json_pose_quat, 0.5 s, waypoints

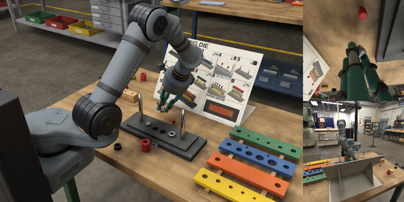R 520 -96 50, 10 43 -90, -84 -44 -30, 25. Base. Camera -295 -628 686, 69 50 -53, 57 -82 -3
{"arm": {"position": [0.520, -0.096, 0.050], "rotation": [0.218, -0.847, 0.480, 0.067], "gripper": 0.025}, "base": [0.000, 0.000, 0.000]}

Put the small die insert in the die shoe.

{"arm": {"position": [0.525, -0.084, 0.053], "rotation": [0.337, -0.875, 0.343, 0.051], "gripper": 0.023}}
